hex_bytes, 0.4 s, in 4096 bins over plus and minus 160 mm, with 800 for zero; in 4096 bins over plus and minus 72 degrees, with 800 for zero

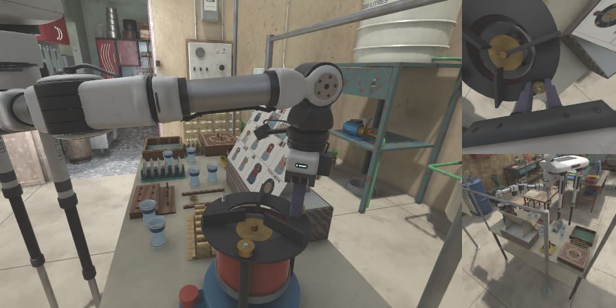R 131 246 379, 0 100 0, 36 0 93, 24. Base. Camera 471, 1 35 94, 100 -2 0

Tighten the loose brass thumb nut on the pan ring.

8008018008067FFCC5FFF800800800
